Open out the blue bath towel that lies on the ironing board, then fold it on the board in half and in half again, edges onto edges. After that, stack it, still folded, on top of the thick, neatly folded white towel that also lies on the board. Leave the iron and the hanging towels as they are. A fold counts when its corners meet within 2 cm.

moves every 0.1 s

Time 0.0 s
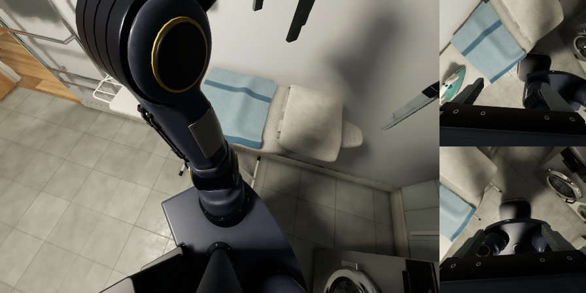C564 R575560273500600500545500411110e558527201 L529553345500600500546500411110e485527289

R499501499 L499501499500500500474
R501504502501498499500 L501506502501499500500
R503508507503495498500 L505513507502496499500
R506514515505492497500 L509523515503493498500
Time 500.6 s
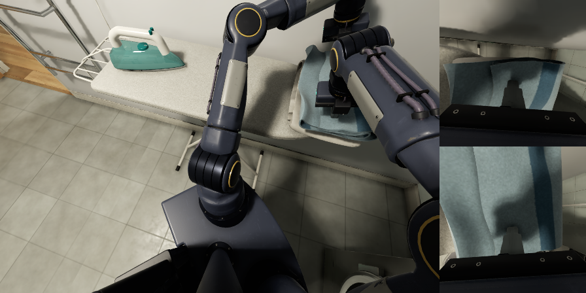C564 R585606326538592509589466471000e558540243 L605606387534594494589466471000e516566357

R504500497 L505500497
R507501496 L506500496
R508501496 L507500496
R507501496 L507500497
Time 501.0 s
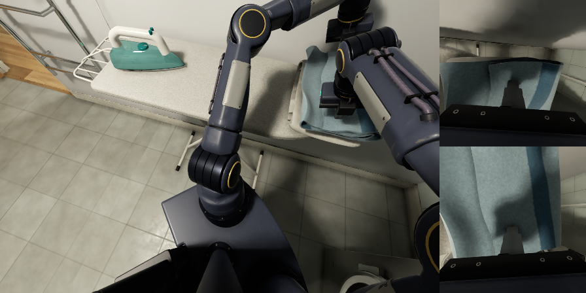C564 R588606325538592509589466471000e559540242 L608606386534594494589466471000e518566356

R506500497 L506501497
R505500497 L504501497
R503501498
L501500498
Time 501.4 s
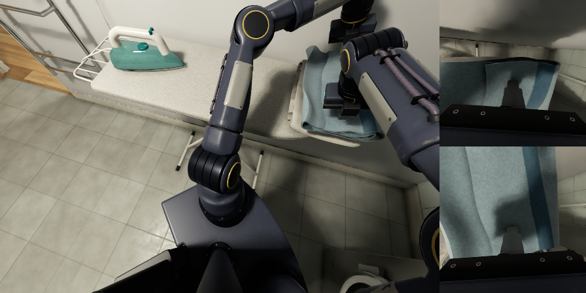C564 R590606324538592509589466471000e560540241 L610606385534594494589466471000e520567356

hold
hold
hold
R500495498 L500495499
R500488498 L500488498
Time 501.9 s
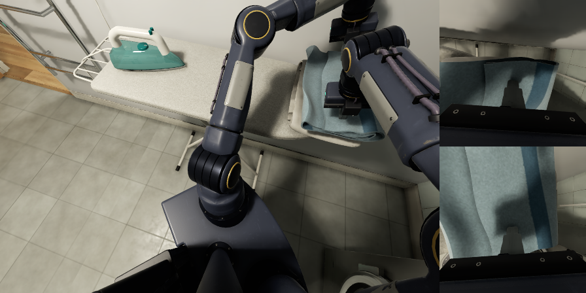C564 R590604324538592509589466471000e560540241 L610605385534594494589466471000e521567356

R499481498 L500481498
R499478498 L499478499
R499485499 L499485499
R500495499 L499495498
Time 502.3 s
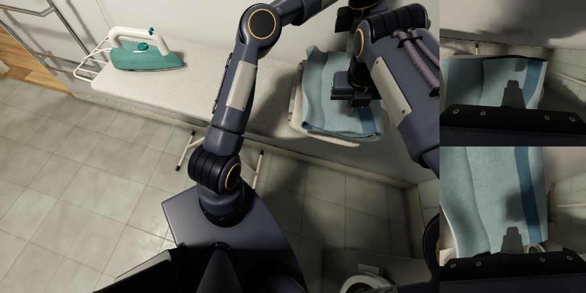C564 R590597324538592509589466471000e559539241 L610598385534594494589466471000e523565354

hold
hold
R498501498500500503540 L498500499501500503540
R496501498499501507540 L497501500502500506540
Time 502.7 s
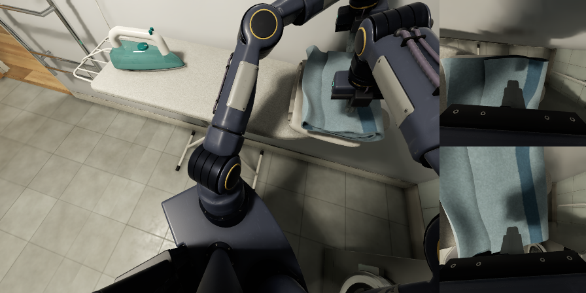C564 R590597324535593509590468471000e560539240 L610597385531595495590469471000e524565353

R495502499499501511540 L496502500503500509540
R494503499498501513540 L494502501504500512540
R493502498498501514540 L493501500504500513540
R494502498498501513540 L494502500503500511540
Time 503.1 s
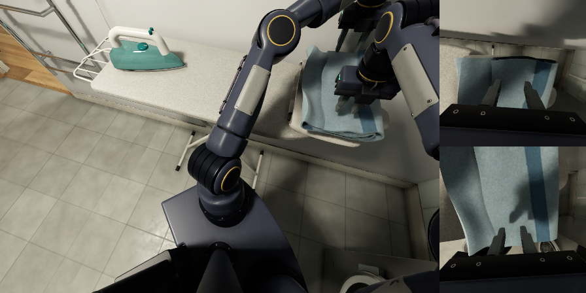C564 R587598324517598506594485470035e564542243 L607598386515599500594485470051e533565349

R495501498499501510540 L495501500503500509540
R496501498499501507540 L496501499502500506500
R497501498500500504527 L497500498501500503500
hold
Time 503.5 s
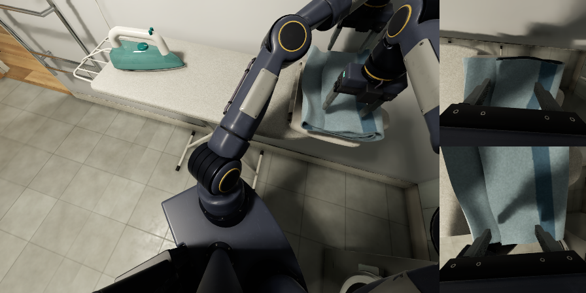C564 R586598324508600505595494470084e567544244 L606598386508600502595493469084e539566347

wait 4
L499501498
hold
L499501498
hold
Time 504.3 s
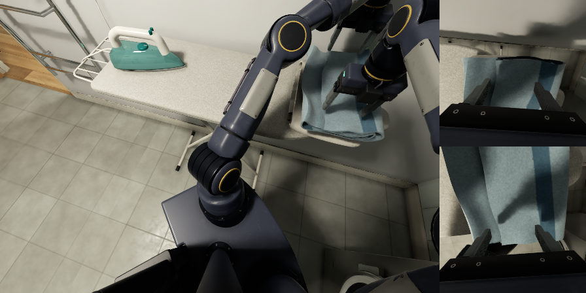C564 R586598324508600505595494470084e568544244 L606599386508600502595493469084e539566347

hold
R500505499 L499505498
R500510498 L499510498
R500515498 L499514498
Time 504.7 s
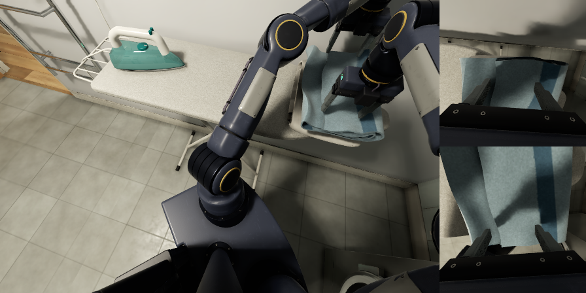C564 R586600324508600505595494470084e568544243 L606601386508600502595493469084e537567348

R499517498 L499516498
R499516499 L499515499
R500513499 L499513498e496505507
R500510498 L499510498
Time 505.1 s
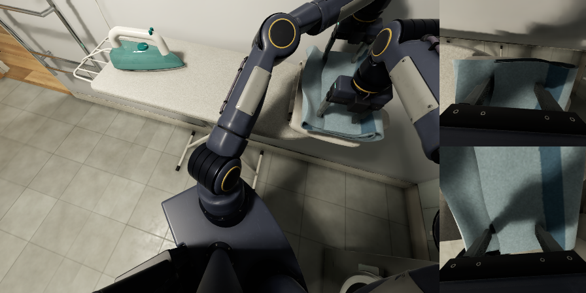C564 R586607324508600505595494470084e568544244 L606607386507600502595493469084e534568350

R500507498 L500507499
R500504498 L499504499
hold
R499502499
hold
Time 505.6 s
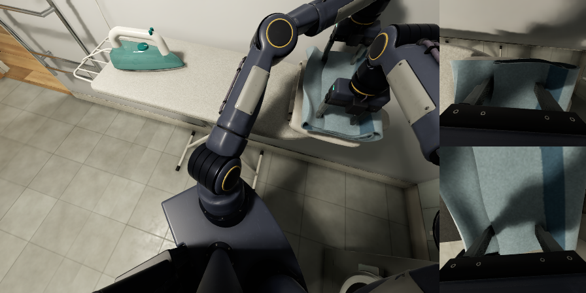C564 R586608324509600505595493470084e569544244 L606609386508600502595493469084e533568351

R499501499500501500497 L499502499500500501497
hold
R499502499500500500500
L499501498501500500497
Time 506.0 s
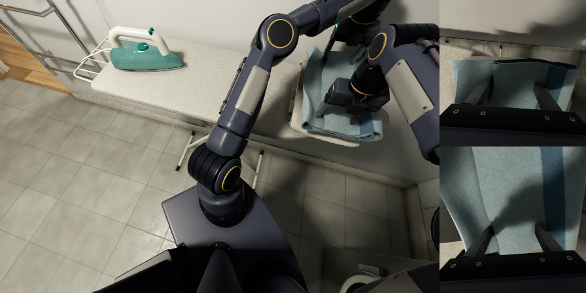C564 R586609324509599504595493469084e568544244 L606609386508600501595493469080e533568351

R499501498 L499502499501500501497
R499501498500500501497 L499502499500500501497
L499502499500500501497
R499501499500500500497 L498502499500500501497
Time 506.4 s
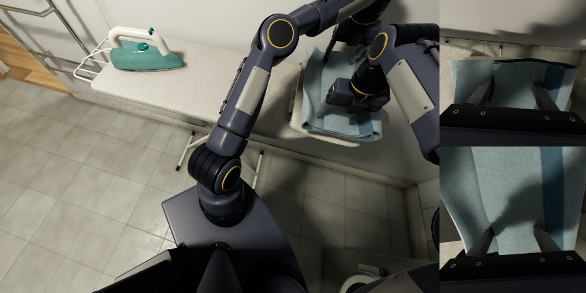C564 R586608324509600504595493469076e568544244 L607609386508600501595493469075e533568351

L498502499501500501497
R498501499501500501497 L498502499501500500497
L498501499500500501497
R499501499500500500497 L498501499500500501497
